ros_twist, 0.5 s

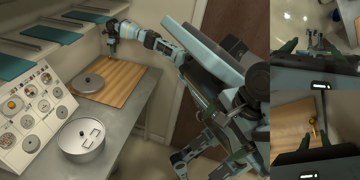R 368 -804 930, 0 0 -100, -63 -78 0, 36. L 308 218 1206, 0 -21 -98, -2 -98 21, 110. Base. Camera 619 430 1582, -26 -74 -63, -95 30 4

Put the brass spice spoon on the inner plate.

right_twist: {linear: {x: -0.001, y: 0.001, z: -0.003}, angular: {x: 0.00, y: 0.00, z: 0.00}}
right_gripper: {position: 0.036}
left_twist: {linear: {x: 0.000, y: 0.000, z: 0.000}, angular: {x: 0.00, y: 0.00, z: 0.00}}
left_gripper: {position: 0.110}
cmd_vel: {linear: {x: 0.000, y: 0.000}, angular: {z: 0.000}}
